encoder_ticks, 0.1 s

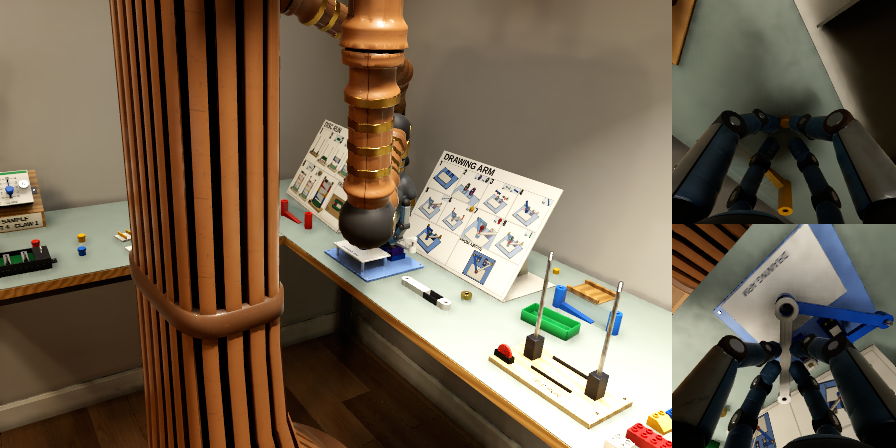R joints -33 2 -9 107 0 -107 41, 437 70 89, 2 1 -100, 100 2 2, 19, tips 0 -17 178, 21 2 179, 1 21 178, -18 -1 178. L joints -10 70 117 52 91 56 135, 762 438 44, 0 0 -100, -100 -5 0, 24, tips 0 22 179, 22 0 179, 0 -22 179, -22 0 179. Torso joints 528. Base. Camera -525 -964 652, 57 74 -36, 80 -59 4
1670,2071,1951,3262,2047,832,2511,19,0,-17,178,21,2,179,1,21,178,-18,-1,178,1940,2848,3384,2645,3078,2691,3581,24,0,22,179,22,0,179,0,-22,179,-22,0,179,528,0,0,2048

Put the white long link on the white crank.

1670,2070,1951,3261,2048,835,2510,4,0,-11,175,12,-4,174,-4,14,175,-13,3,176,1939,2848,3384,2646,3078,2691,3581,25,0,22,179,22,0,179,0,-22,179,-22,0,179,528,0,0,2048
